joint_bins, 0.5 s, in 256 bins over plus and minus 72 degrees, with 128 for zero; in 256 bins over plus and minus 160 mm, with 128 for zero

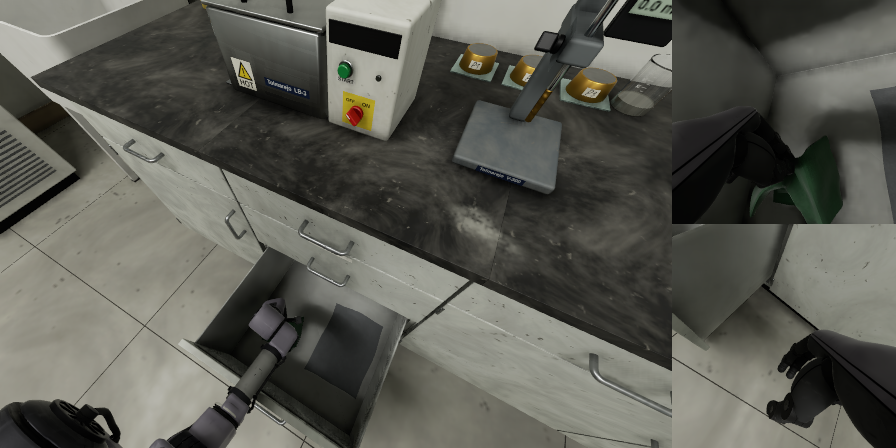R joints -46 0 132 0 -74 0, 132 -270 357, -43 0 -90, 90 0 -43, 41, tips 15 19 124, 23 75 125, 5 75 125, -11 40 66, -27 38 59. L joints -14 -1 84 -18 -55 48, 316 293 219, -21 -18 -96, -73 -62 28, 0, tips 15 -40 124, 21 -50 126, 5 -47 125, -12 -43 55, -28 -40 51. Torso joints 70. Base. Head 29 57. Camera 222 33 1170, 47 26 -84, 48 -88 0

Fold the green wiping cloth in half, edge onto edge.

128 128 128 128 128 128 111 128 128 128 128 128 128 128 128 128 128 128 128 128 128 128 128 128 128 128 128 128 0 128 128 128 128 128 128 128 128 128 128 128 128 128 128 128 128 128 128 128 128 128
